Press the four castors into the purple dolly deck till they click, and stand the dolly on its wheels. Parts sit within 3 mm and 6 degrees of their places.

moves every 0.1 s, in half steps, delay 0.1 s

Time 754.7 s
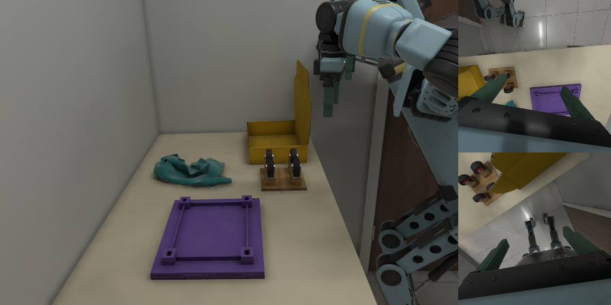C523 R596569566500600499535501594110e597550635 L562573484500600501465501406110e601536420

hold
B498501497
B494505490
B488511479
B481516469
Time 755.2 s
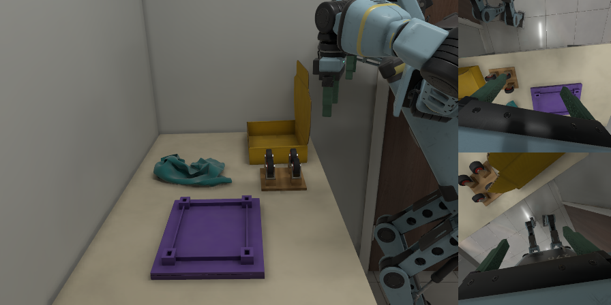C523 R598570566500600499538501593110e601550634 L561573485500600501462501408110e599535419

B475521459
B471526451
B467529444
B463533437
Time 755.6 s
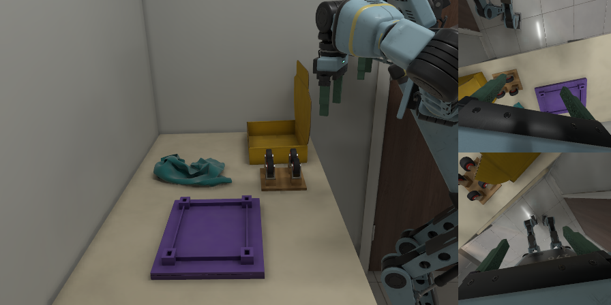C523 R610569561499600499551501586110e623550628 L561573486500600501449501414110e589535416

B461535433
B460537429
B458539426
B458539427
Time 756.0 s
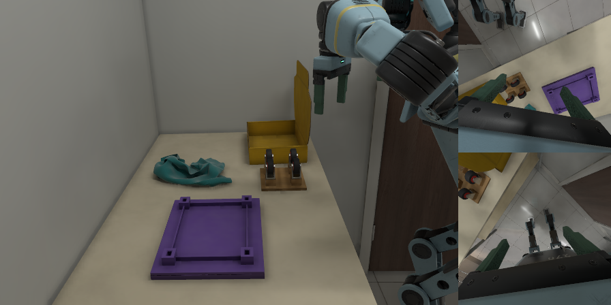C523 R623569552499600499566501575110e645550618 L562573488500600501433501425110e577535414

B459538428
B460537430
B462535434
B464532438
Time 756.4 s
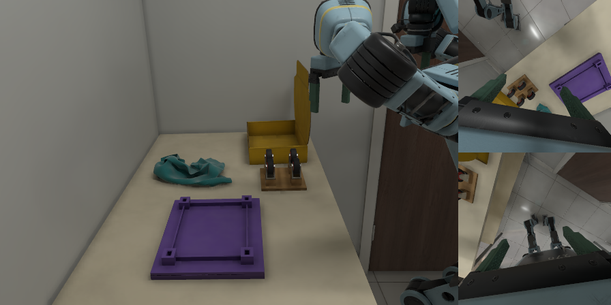C523 R636569539499600500581501559110e672550598 L562573489501600500419501442110e561535414

B468528445
B473524453
B478520462
B483515471
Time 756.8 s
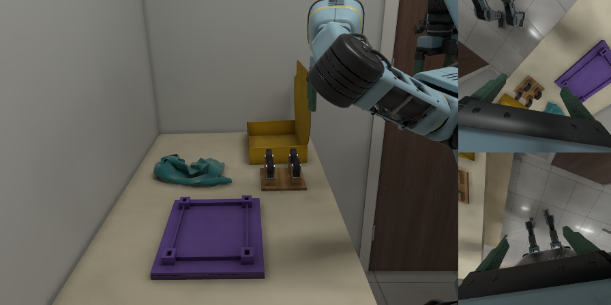C523 R644569526499600500590501544110e693550576 L563573491501600500410501457110e547535418

B489509482
B495504491
hold
hold
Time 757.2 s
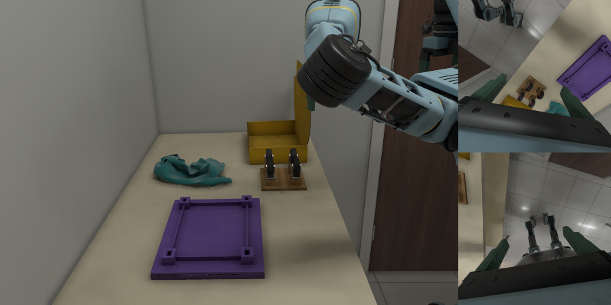C523 R646569524499600500591501541110e696550571 L563573491501600501408501460110e545536419

hold
hold
L487500510500484500494
L475502524500468500488
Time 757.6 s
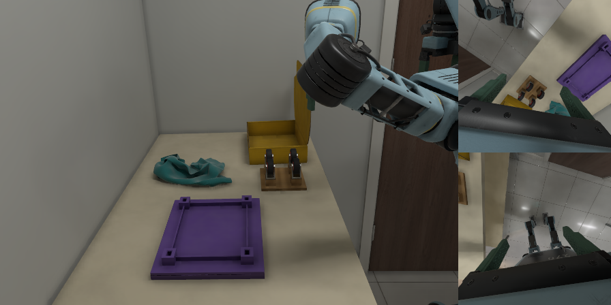C523 R646569524499600500591501541110e696550572 L562573492501600501410501456105e545535419

L470502527500462500500
L471502526500462500495
L473504523500462500500
L476506522502462501494
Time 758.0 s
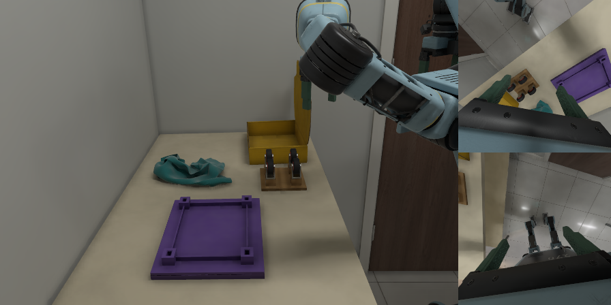C523 R646569524499600500591501541110e696550572 L556573497501600500425501434093e546531422

L476506522502462501500
L476506522500464500495
L477508520500464500500
L477510520500462500496
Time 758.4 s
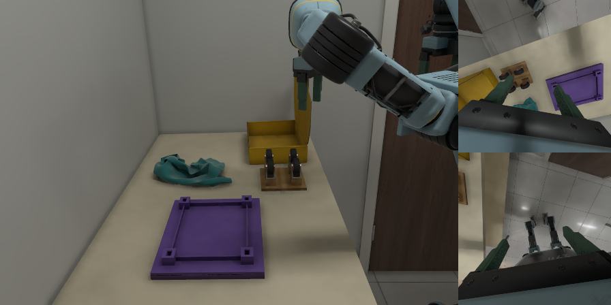C523 R646569524499600500591501541110e696550571 L551575503501600501450501414082e547526426

L477510520500462500500
L478510519500464500495
L478510519502462501500
L480512520502462501496
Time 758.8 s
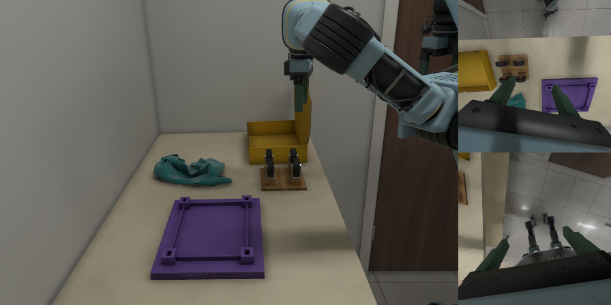C523 R646569524499600500591501541110e696550571 L546577507501600501473501404073e548524429

L478512519500462500500
L480514517500464500495
L481516518502464501500e507484520
L481516516500462500496
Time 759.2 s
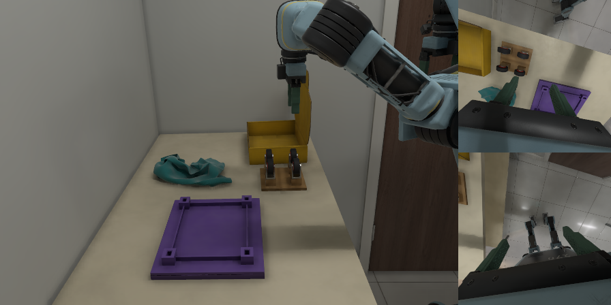C523 R646569524499600500591501541110e696550571 L542580511500600501502501400064e549521434

L481516516500462500500
L482518517500462500495
L484520515500462500500
L484520515502464501497
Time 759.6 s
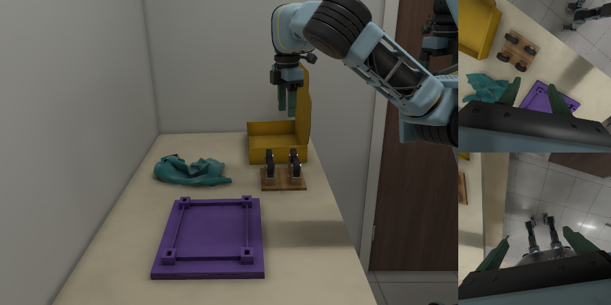C523 R646569524499600500591501541110e696550571 L537585515500600500535500406055e550518440

L484520515502464501500
L482522514500462500500
L483526512500462500500
L485528514500462500500e488514516
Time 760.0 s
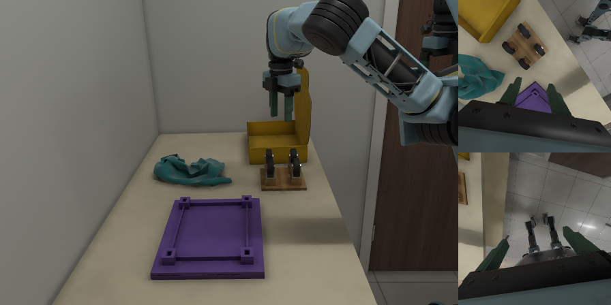C523 R646569524499600500591501541110e696550571 L534590518499600501560501420052e550518445

L486530512500464500500e486518515
L486530512500464500500
L486530512502462501500
L489532512502462501500
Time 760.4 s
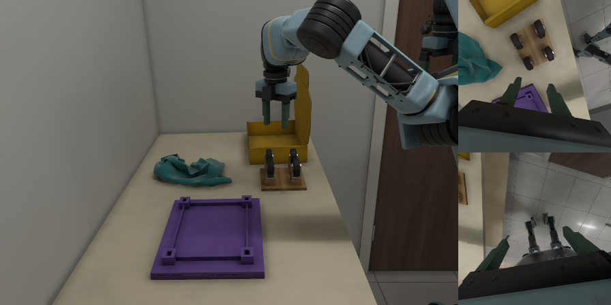C523 R646569524499600500591501541110e696550571 L531595521499600500578501437052e549520448

L489538512500462500500e487518518
L489540512500464500500e482524517
L488546509500464500500
L491548508500462500500
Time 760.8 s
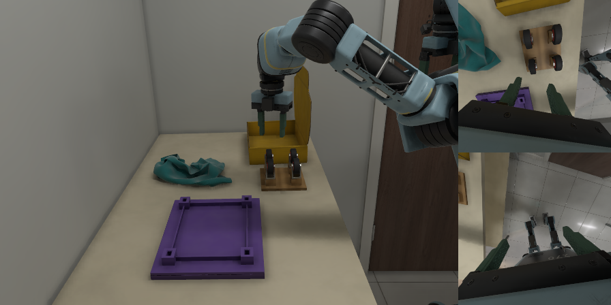C523 R646569524499600500591501541110e696550571 L528604523499600500593501462052e547523452

L494550505500462500500
L494554505502464501500
L495558504502472501500e484526515
L499556502500482500500e480532507
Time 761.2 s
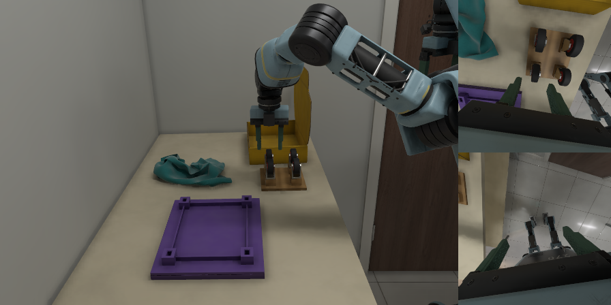C523 R646569524499600500591501541110e696550571 L527618525499600500600501492052e545527459

L500534500500492500500
hold
hold
hold
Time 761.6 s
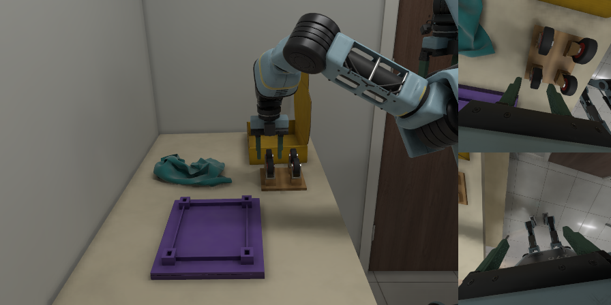C523 R646569524499600500591501541110e696550572 L527622525499600500600501496052e543529460

hold
L502532501
L503564502500500500493
L502570501
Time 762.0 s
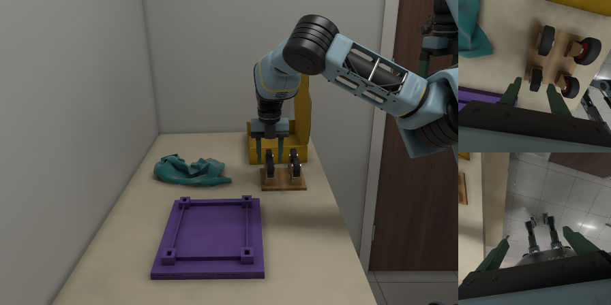C523 R646569524499600500591501541110e696550571 L527629525499600500600501495045e542532462

L500558500
L501534498
hold
hold
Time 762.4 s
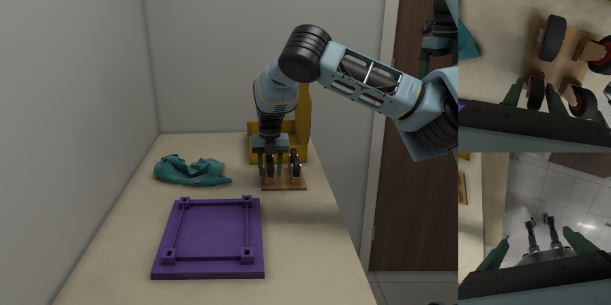C523 R646569524499600500591501541110e696550571 L527637525499600500600501495045e541535465

L500500500500498500460
L500500500500498500460
L500500500500500500462
hold
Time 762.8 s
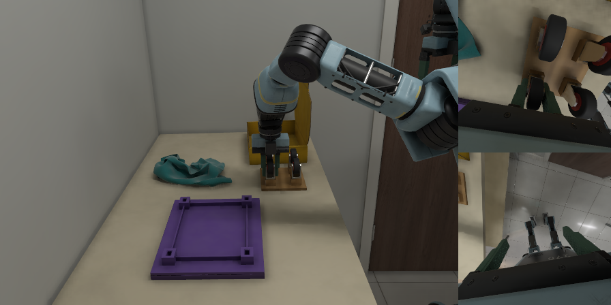C523 R646569524499600500591501541110e696550571 L527637525499600500600501496027e541535465

L500496500
L500474500
L501450496
L495444469
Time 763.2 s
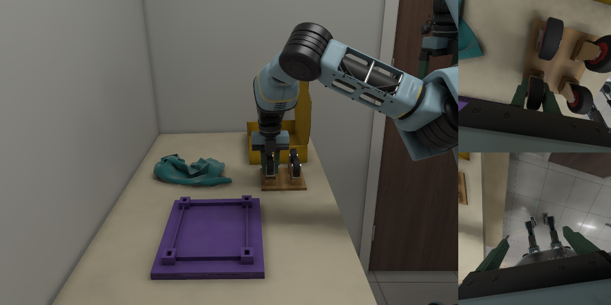C523 R646569524499600500591501541110e696550572 L527633525499600500600501496027e541534464

L485454439
L478470412
L475486397
L474496394
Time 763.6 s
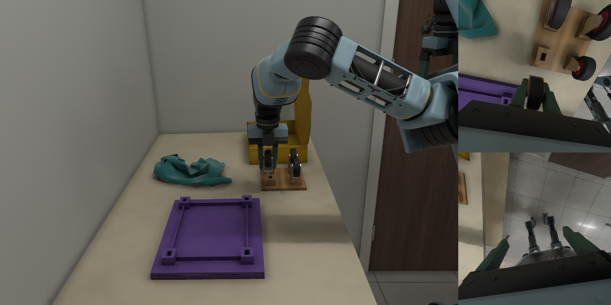C523 R646569524499600500591501541110e696550572 L524624510499600501600501496027e542530448

L476498395
L479498394e525492419
L477496393e531482431
L474496394e534480438
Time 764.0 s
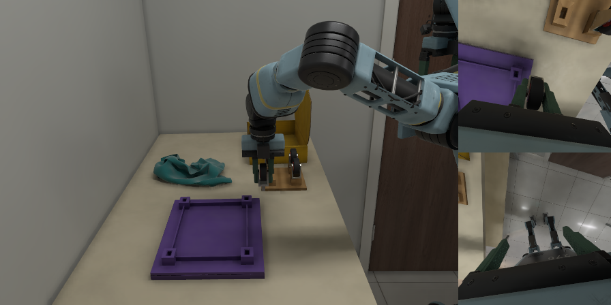C523 R646570524499600500591501541110e696550572 L519624487499600501600501496027e544531427

L473498393e536482445
L474502391e537484450
L474500394
L474500394
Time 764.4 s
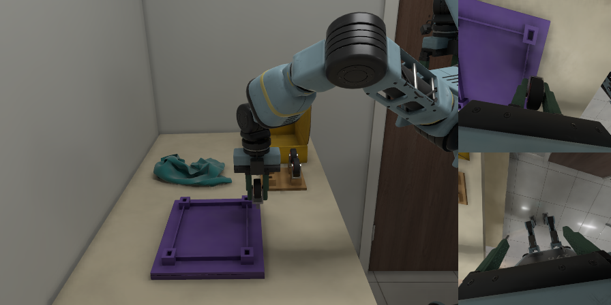C523 R646569524499600500591501541110e696550572 L513624463499600500600501496027e552527414

L474500394
L476502395
L476504398
L480510413
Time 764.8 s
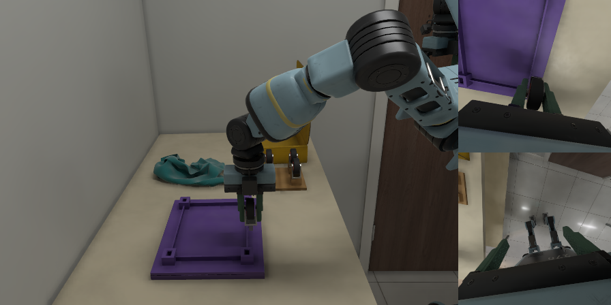C523 R646569524499600500591501541110e696550572 L508625440499600500600501496027e559526404

L486512432
L492508464
L496502489
hold
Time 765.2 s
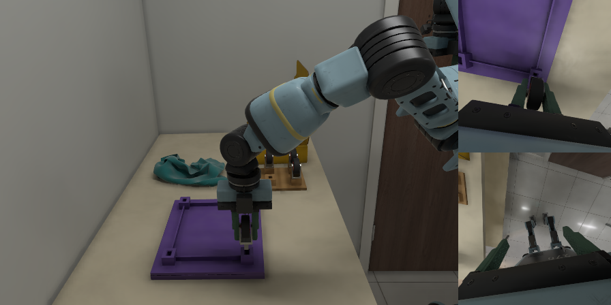C523 R646569524499600500591501541110e696550571 L505627428499600500600501496027e562528400

hold
hold
hold
L503506502
L503514502
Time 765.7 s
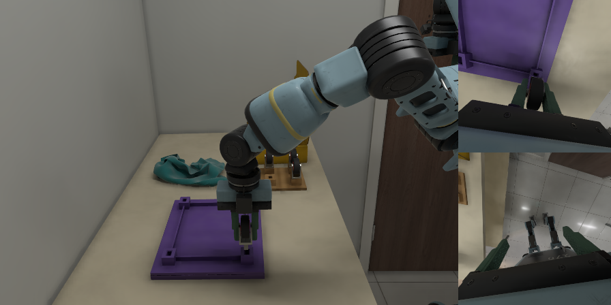C523 R646569524499600500591501541110e696550571 L505627428499600500600501496027e562528400

L502520501
L500520500
L500522500
L500526500
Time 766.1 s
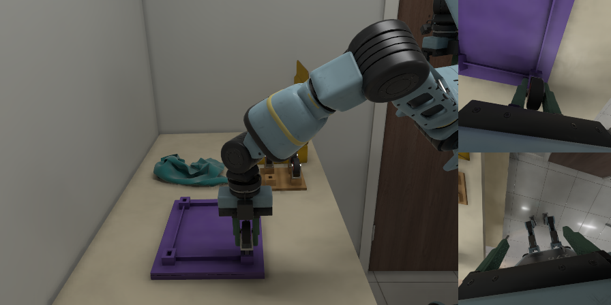C523 R646569524499600500591501541110e696550571 L505632428499600500600501496027e559530400

L500526500
L500522500
L500518500
L500516500
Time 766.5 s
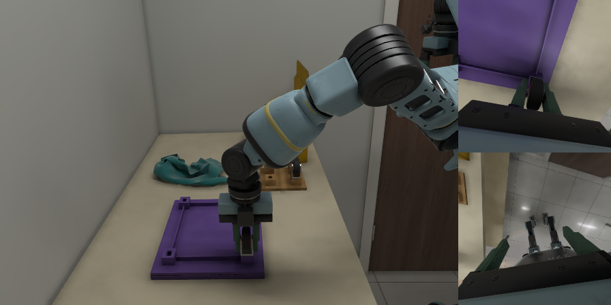C523 R646569524499600500591501541110e696550571 L505634428499600500600501496027e558531401

L500506500
L502496501
L502494501
hold
